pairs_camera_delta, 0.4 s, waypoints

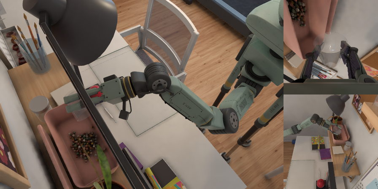R -189 30 670, -95 31 8, -14 -16 -98, 60. Camera 1086, 3 -55 -84

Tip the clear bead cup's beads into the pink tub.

position x=+66 y=-52 z=+66 rotation rx=-31.2 ry=+11.8 rz=+2.8 grip=-12
